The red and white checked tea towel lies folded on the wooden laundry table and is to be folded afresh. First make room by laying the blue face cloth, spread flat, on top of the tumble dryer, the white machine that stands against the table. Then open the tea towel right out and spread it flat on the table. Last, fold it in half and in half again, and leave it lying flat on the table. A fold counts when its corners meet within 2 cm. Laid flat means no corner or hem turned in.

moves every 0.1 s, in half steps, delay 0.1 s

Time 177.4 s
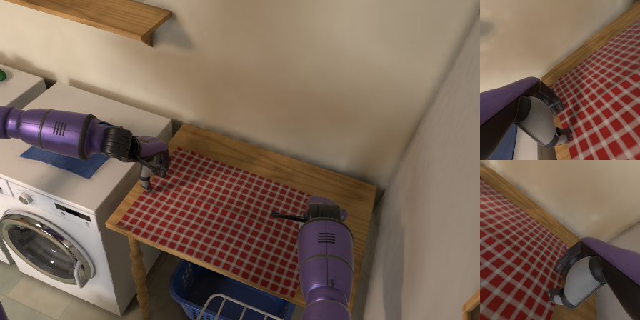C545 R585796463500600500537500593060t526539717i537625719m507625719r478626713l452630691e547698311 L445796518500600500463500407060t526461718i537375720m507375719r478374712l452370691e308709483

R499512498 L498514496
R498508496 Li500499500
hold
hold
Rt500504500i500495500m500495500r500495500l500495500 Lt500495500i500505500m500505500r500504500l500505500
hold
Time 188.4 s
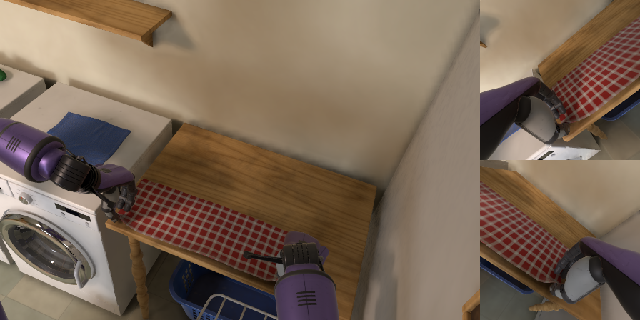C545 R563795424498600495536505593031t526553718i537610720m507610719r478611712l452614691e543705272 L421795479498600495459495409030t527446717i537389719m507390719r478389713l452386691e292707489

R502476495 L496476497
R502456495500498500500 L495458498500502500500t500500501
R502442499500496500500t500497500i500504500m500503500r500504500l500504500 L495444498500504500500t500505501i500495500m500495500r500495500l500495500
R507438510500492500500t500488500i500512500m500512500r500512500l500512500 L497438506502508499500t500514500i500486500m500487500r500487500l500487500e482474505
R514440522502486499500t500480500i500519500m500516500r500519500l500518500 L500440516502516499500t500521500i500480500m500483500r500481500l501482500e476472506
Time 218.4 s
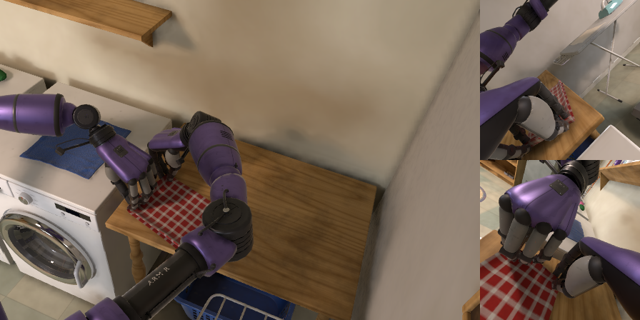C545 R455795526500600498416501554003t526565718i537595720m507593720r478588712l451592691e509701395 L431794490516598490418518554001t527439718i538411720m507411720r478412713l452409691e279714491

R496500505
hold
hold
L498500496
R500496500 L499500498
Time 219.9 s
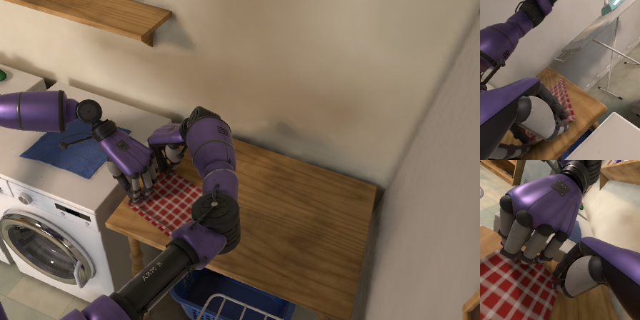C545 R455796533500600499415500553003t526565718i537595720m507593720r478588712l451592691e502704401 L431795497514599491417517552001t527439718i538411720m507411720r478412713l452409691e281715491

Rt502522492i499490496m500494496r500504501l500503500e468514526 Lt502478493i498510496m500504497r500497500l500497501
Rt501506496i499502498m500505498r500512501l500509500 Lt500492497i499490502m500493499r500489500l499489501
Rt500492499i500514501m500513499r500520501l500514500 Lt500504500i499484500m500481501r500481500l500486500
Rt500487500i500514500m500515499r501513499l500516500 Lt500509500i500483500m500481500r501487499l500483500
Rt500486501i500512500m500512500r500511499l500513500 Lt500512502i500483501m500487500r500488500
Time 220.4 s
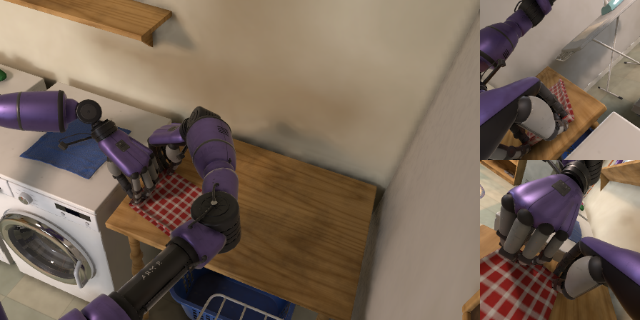C545 R455796533500600500415500553008t527566716i537600719m507600719r478600713l452601691e502703401 L431796497514599491417517552007t527436716i537403721m507402719r478401713l451399691e281715491

Rt500494501i500504500m500505501l500508500 Lt500506500i500493499m500496499l500492500
Lt500501500
Ri500499500m500499500 Lr500499500
Rt500501500
hold
R499488498 L499488498
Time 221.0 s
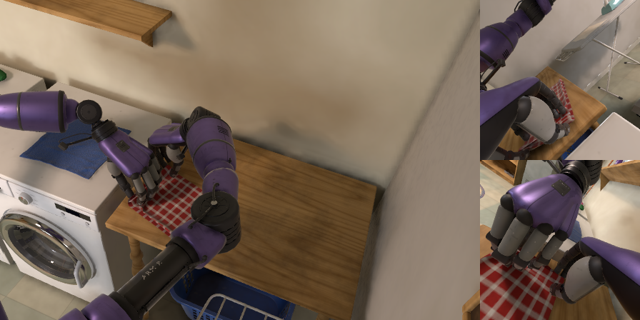C545 R455796533500600500415500553031t526553718i537610719m507611719r478611712l452614691e502703401 L431796497514599491417517552030t526446717i537390719m507390719r478389713l452385691e281715491

R499476498 L497478499
R498456496 L493458499e510492497
R497440495t500498500i500502500m500502500r500502500l500502500 L488440499t500502500i500498500m500498500r500498500l500498500e511480499
R504432491500502500500t500490500i500510500m500510500r500510500l500510500 L487430500500498500500t500511500i500489500m500489500r500489500l500489500e504474500
R515434485500504500500t500485500i500514500m500514500r500515500l500515500 L487434500501496502500t500515500i500486500m500486500r500486500l500486500
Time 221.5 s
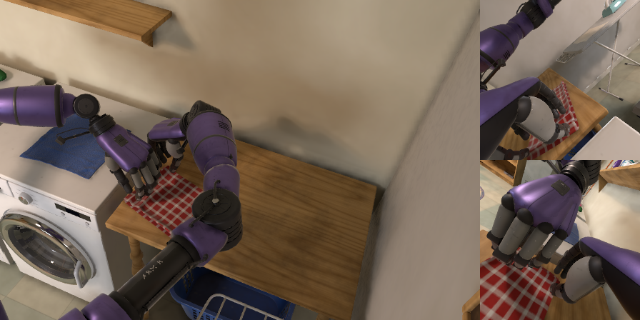C545 R455788533500600500415500553031t526553718i537611719m507611719r478611712l452615691e503699400 L430787497515598491416517552031t526447717i537389719m507389719r478388713l452385691e279710492

R537450471500508500500i500511500m500511500 L485448497502490504500r500489500
R558462456498512501500e528488472 L487458493501484506500t500505500
R574470443498516501500e541492458 L485466490502480508500
R577472441499516503500e543498452 L484468488503480510500e494458497
R579478440498516501500e539502454 L484472488502480508500e500454496
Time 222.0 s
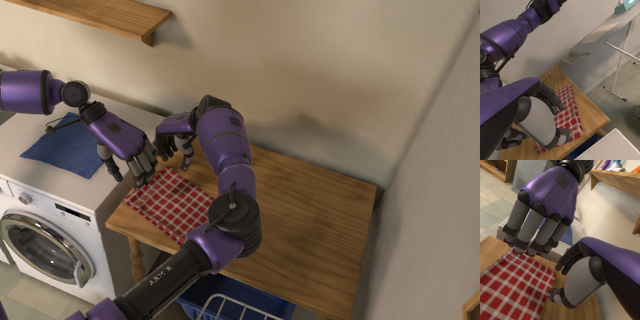C545 R466775524501600501421500561060t526539718i537625719m507625719r478626712l452630691e515690388 L426774497512599494410513541060t526461718i537375719m507375719r478374713l452371691e272697492

R580472442498516501500e534500457 L488466490504478507500e498456496
R580476437496514502500e530504459 L483472489504478507500e499462494
R579476440496514502500e526502459 L485472490504480507500e502460492
R580482437496516500500e522502461 L485474490502482508500e510458490
R578482438496516500500e521502459 L486476487504480507500e512460489
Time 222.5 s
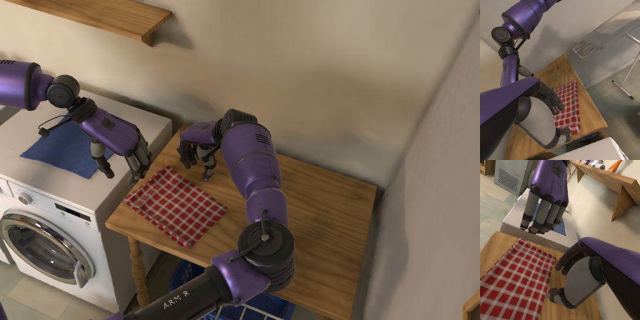C545 R488769508500600502431499573060t526539718i537625719m507625719r478626712l452630691e530685365 L422767495504600498402504520060t526461718i537375719m507375719r478374713l452371691e268678490

R575490433496516500500e520506457 L488480486503480505500e508464489
R572500430496518500500e520506453 L487486489502482504500
R571510428496520500500e519508451 L490492490501482502500
R571512428496520500500e518514449 L490498490500480500500
R569512425497518499500e517514450 L490498490502480499500
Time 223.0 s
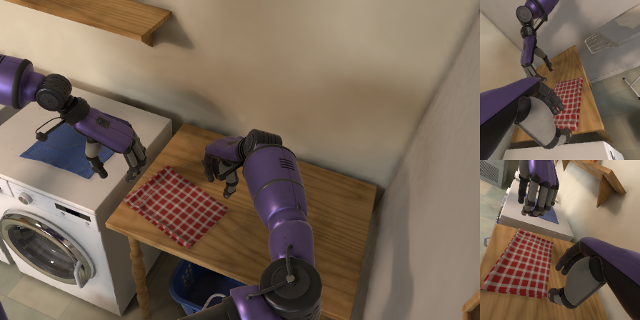C545 R509768490500600501446499584060t526539718i537625719m507625719r478626712l452630691e540684342 L418763492500600500400500500060t526461718i537375719m507375719r478374713l452371691e267661485

R567514426497518499500e513512452 L490496490502482499500
R564514428496518500500e511516456 L492496489501482502500
R562514433496518500500e508514464 L491498491501482502500
R551510446496514500500e504510482 L493498490501486502500
R532504463496508500500e501508502 L495496491501492502500
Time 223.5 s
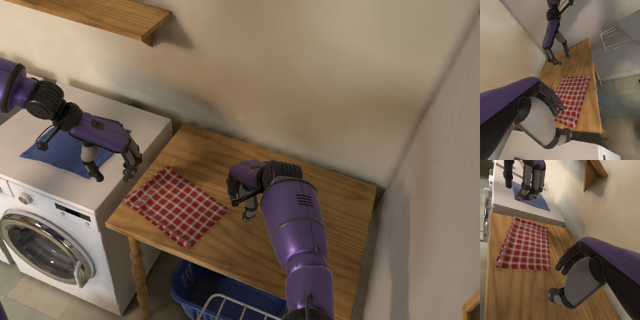C545 R527772471500600501464499593060t526539718i537625719m507625719r478626712l452630691e546687318 L416763491501600499402501480060t526461718i537375719m507375719r478374713l452371691e267647479

R515502481e498500522 L495500496503496501500
R504502495497500499500
hold
R497496499
hold
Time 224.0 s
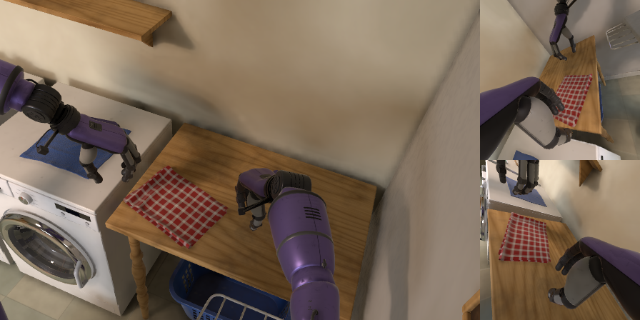C545 R532773466499600501468499595060t526539718i537625719m507625719r478626712l452630691e546689313 L415763490501600500403501476060t526461718i537375719m507375719r478374713l452371691e268643477

R498498496499500498500
R498498496 L500498496
L502498495
L500498496500500500500
hold
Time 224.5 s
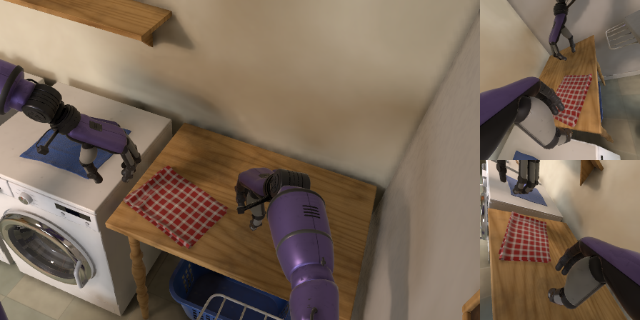C545 R532773466500600500467500595060t526539718i537625719m507625719r478626712l452630691e546688313 L416763490500600500403500476060t526461718i537375719m507375719r478374713l452371691e269643477

L499498498
hold
R498498496500502500500t500495500i500505500m500505500r500505500l500505500
R493500499500506500500t500487500i500514500m500514500r500513500l500513500
R487502500500510500500t500481500i500519500m500519500r500518500l500518500
R476504501500518500500
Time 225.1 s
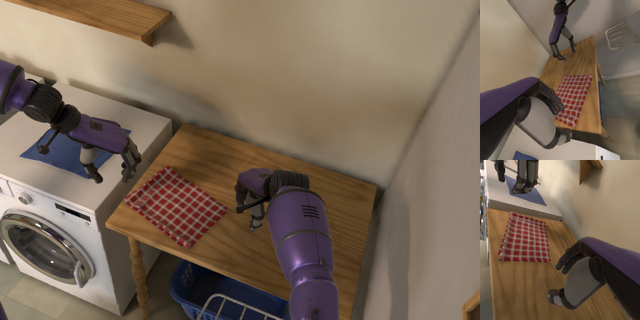C545 R532773466500600500470500595072t526533718i537631719m507631719r478633713l452636692e546688313 L416763490500600500403500476060t526461718i537375719m507375719r478374713l452371691e269643477

R469504501500524500500
R462506502501528497500
R462506505501530497500
R459510504500528500500e493480542
R459510504500526500500e492478545
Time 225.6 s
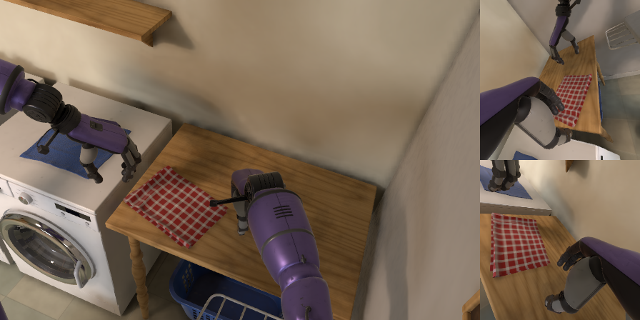C545 R524775468500600500495500600100t526519718i537645719m507645719r478645712l452649691e546685313 L416763490500600500403500476060t526461718i537375719m507375719r478374713l452371691e269643477

R459510504499528498500
R454510507499528498500
R444516509500526500500
R438522511500526500500
R434524512497528499500e479480597
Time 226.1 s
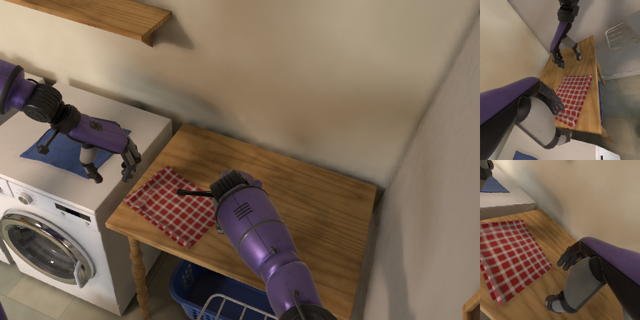C545 R513778470500600501522499598100t526519718i537645719m507645719r478646712l452649691e544681320 L416763490500600500403500476060t526461718i537375719m507375719r478374713l452371691e268644477

R429524515497526499500e475482606
R429524515497526499500e471488611
R432528513497526499500e468494610
R443530512497520499500e468502601
R454534507497514499500e473510582
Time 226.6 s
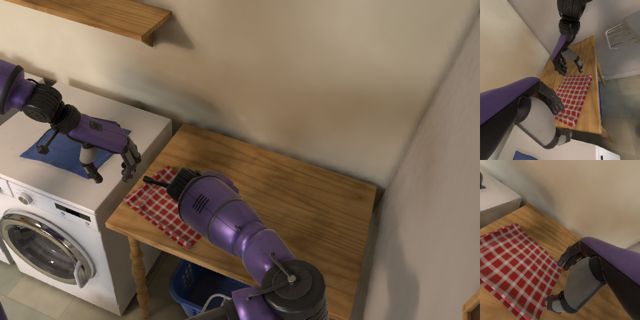C545 R494785474500600501552499585100t526519718i537645719m507645719r478646712l452649691e539677341 L416763490500600500403500476060t526461718i537375719m507375719r478374713l452371691e268643477

R474532502498508501500e481512558
R487530498
R497520499
R499512498
R498504496500500500500
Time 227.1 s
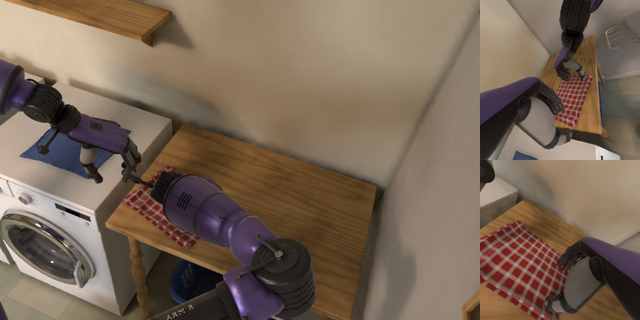C545 R487794476500600500559500581100t526519718i537645719m507645719r478646712l452649691e536679352 L416763490500600500403500476060t526461718i537375719m507375719r478374713l452371691e268643477

R498500496
hold
hold
R499504498
R499508498
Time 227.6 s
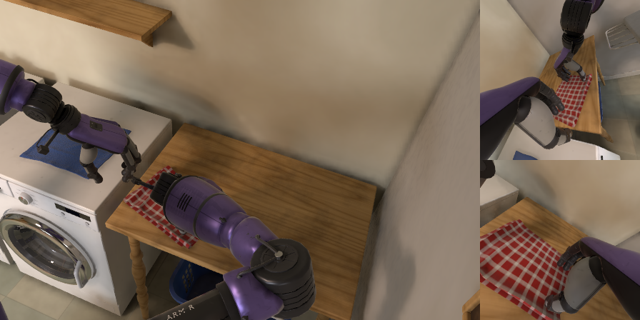C545 R487795476500600500559500581100t526519718i537645719m507645719r478646712l452649691e536679352 L416763490500600500403500476060t526461718i537375719m507375719r478374713l452371691e268643477

R499510498
R499510498
hold
hold
hold
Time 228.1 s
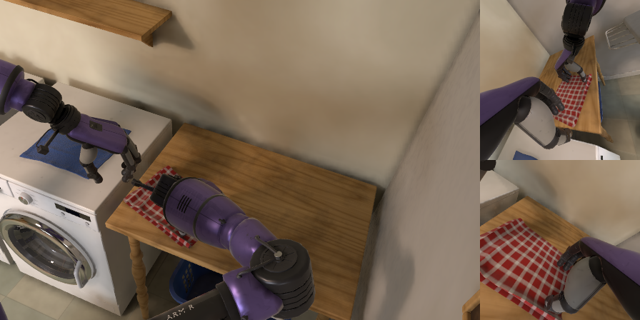C545 R487797476501600500559500581101t526518718i537645719m507645719r478646712l452649691e536681352 L416763490500600500403500476060t526461718i537375719m507375719r478374713l452371691e268643477

hold
R506502494
R514502492500498500500
R526502489500496500500t500501500
R537502485500496500500e508506485
R543502484501496502500i499501500
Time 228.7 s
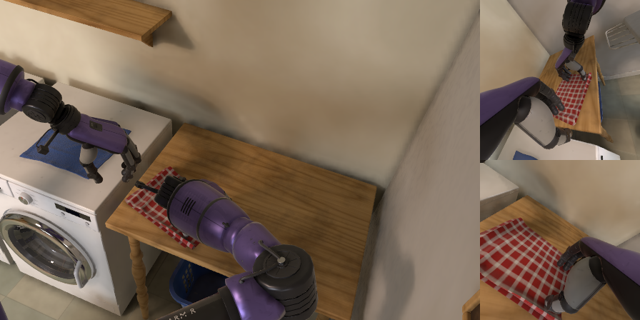C545 R491797475501600500557500582100t527518718i537645719m507645719r478646712l452649691e537681350 L416763490500600500403500476060t526461718i537375719m507375719r478374713l452371691e268643477

R545502483501496502500
R547502482500496500500
R547502482
R545502483500498500500e506508486
R545502483500496500500e503504489
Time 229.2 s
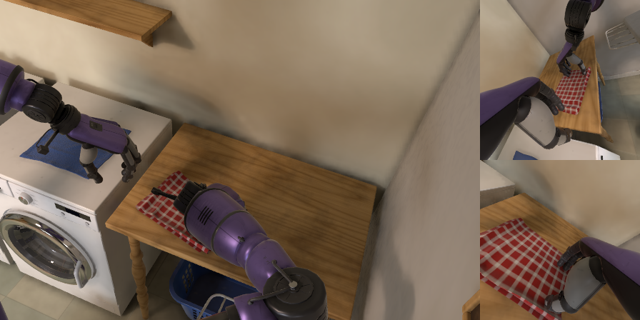C545 R503797471500600500553500585100t527519718i536645719m507645719r478646712l452649691e541683338 L416763490500600500403500476060t526461718i537375719m507375719r478374713l452371691e268644477

R543502484500496500500t499501500e506510486
R542502485500498500500i501500500e506522490
R532502488500498500500e505532497
R519502490t499500500m500501501e503526505
R510502493e500518516
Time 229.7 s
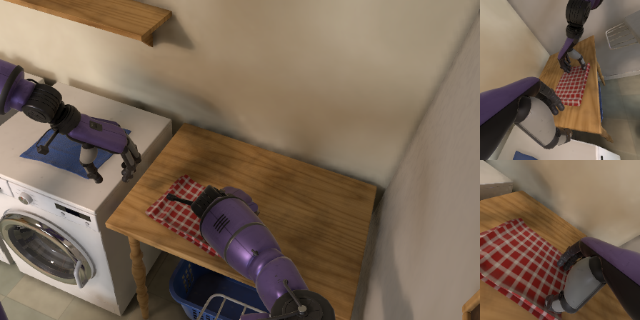C545 R513797468500600500550500587100t526519718i537645719m507645719r478646712l452649691e544686328 L416763490500600500403500476060t526461718i537375719m507375719r478374713l452371691e268643477

R504502495e495506525
Re494502531
hold
hold
R500504496
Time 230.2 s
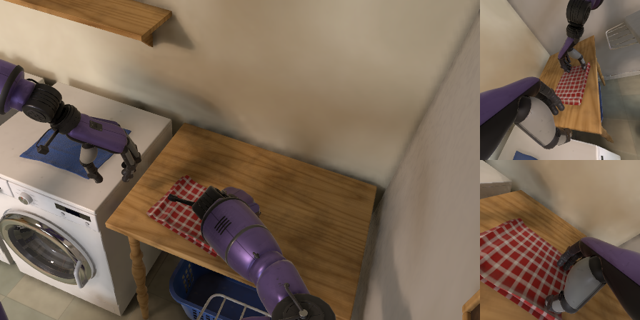C545 R514797468500600500550500587100t526519718i537645719m507645720r478646712l452649691e545688327 L416763490500600500403500476060t526461718i537375719m507375719r478374713l452371691e268643477

hold
R500500496t500504500i500496500m500495500r500496500l500497500
R500492496t500512500i500488500m500488500r500488500l500489500
R500478496t500512500i500488500m500487499r500488500
R499456498t500511500i500488500m500487499r500488500l500490499
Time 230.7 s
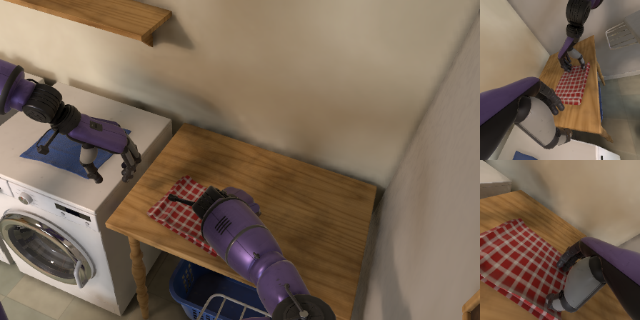C545 R514796468500600500550500587084t526527718i537637719m507637720r478637713l452641692e545688326 L416763490500600500403500476060t526461718i537375719m507375719r478374713l452371691e268644477

R498438501499498498500t500509500i500488500m500488500r500488500l500490500 L500498496t500495500i500503500m500503500r500504500l500504500
R494438510499492498500t500509500i500488500m500489500r500489500l500488500e493478524 L503498496500502500500i500504500m500504500r500505500
R490450519498486501500t500509500i500495500m500495500r500495500l500495500e490476532 L505502497500506500500i500504500m500504500
R486468530498478501500t500502500i500498500r500497500l500496500 L510504497500510500500t500495499i500501500m500501500
R484482538500472500500t501511498i499493499m500496499l500498500 L512508496500512500500t500499500i500501500m500501500l500501500
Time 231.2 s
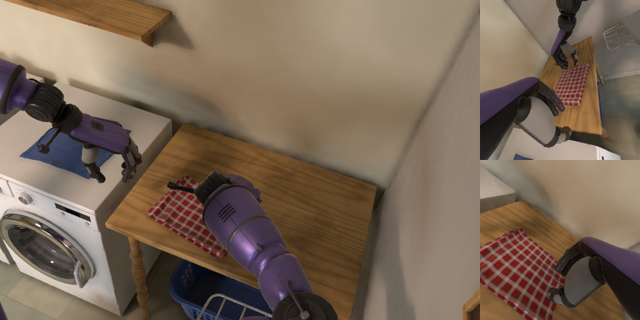C545 R512783471500600500543500590054t526541718i537621719m507622719r478622712l452627691e544683325 L417763490500600500402500479051t526456718i537379719m507379719r478379713l452375691e269645478

R480486543502470499500t500501500i500499500m499500500 L514504497499512498500t500497500i500502500
R480486543503468501500t500508498i500496499m500498499 L515504494499512498500t500502500i500499500m500499500
R478486543504468500500t499497501i500503501m500501501 L513504495499512498500t500502500i500500501m500500501
R480486543504470500500e487500552 L514504497502510499500
R481488542505470502500e486504555 L516504496501510497500i500501500m500501500
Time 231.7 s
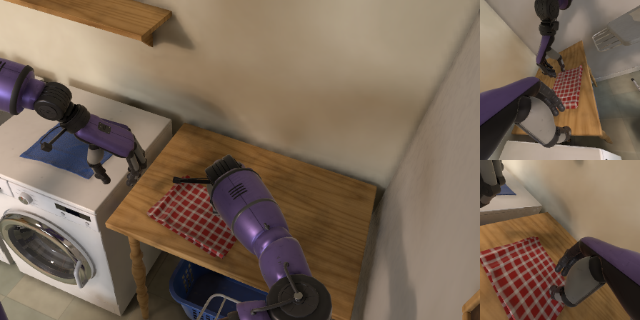C545 R507780483501600498512502599048t526546717i537619719m507620719r478621712l452625691e542681333 L421765489500600500400500492050t526456717i537379720m507379719r478379713l452375691e271655482

R480486543505470502500e486508555 L515506494499512498500
R481488544505472502500 L515504494499512498500
R481488544505472502500 L513504495500512500500
R480488543504470500500 L513504495500512500500
R478488543504470500500 L518506495499512498500
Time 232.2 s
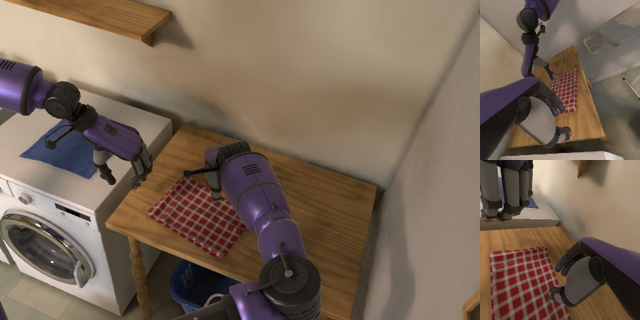C545 R501777495500600498481502598051t526544718i537620720m507621720r478621712l452625691e539682344 L425767489499600500400499504050t526456717i537380719m507380719r478379713l452375691e274663485

R472494542505470502500 L520508494499512498500
R468500537505472502500e475534572 L520514496500514500500
R461504534504472500500e471534574 L525518496502516499500
R454506533504472500500e468536576 L529520496501516497500
R451510531503470501500 L531520495499516498500
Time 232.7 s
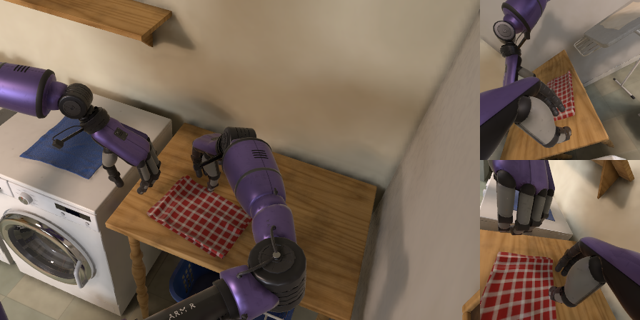C545 R493777507500600499451501587051t526544718i537620720m507621720r478621712l452625691e534688359 L432771488500600500402500519050t526456717i537380719m507380719r478379713l452375691e280673488

R452514530502470499500 L531524495500516500500e555566500
R453512532502472499500 L534524496502516499500e555562498
R450508529501472502500 L530522493501518497500
R448508530501470502500 L528522494501518497500
R451514531502470499500 L529524496502516499500
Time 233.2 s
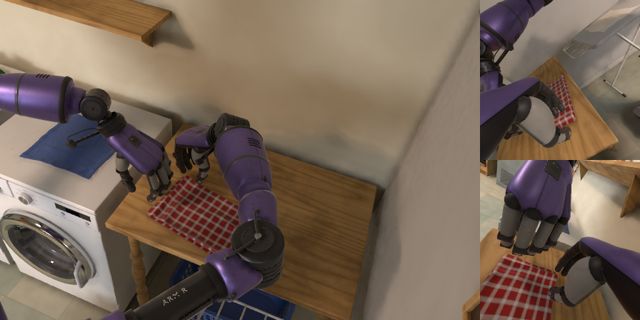C545 R481780515500600500429500571051t526544718i537620720m507621720r478621712l452625691e526695375 L440777487500600500406500535050t526456717i537380719m507380719r478379713l452375691e292687487

R454516529501474497500 L531526495502514499500e560550484
R460516523499478498500 L527526495502512499500
R470520516500484500500e440532566 L516530496502508499500
R481530510502490499500e453530548 L510532497502504499500
R492526502e468526533 L504528495502502499500
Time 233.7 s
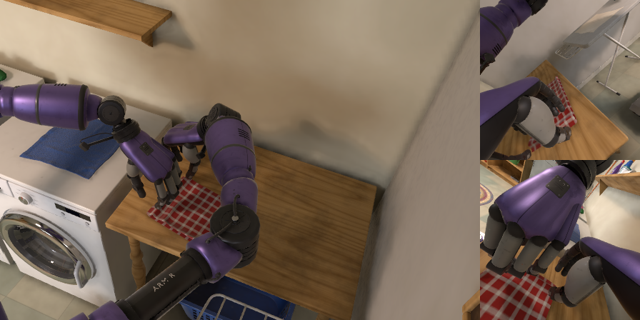C545 R469786523500600499413500549051t526544718i537620720m507621720r478621712l452625691e513702391 L448785487500600499412500548050t526456717i537380719m507380719r478379713l452376691e303697485

R497514499 L503516496
R501504497 L499504498
R500500496502500499500
hold
hold
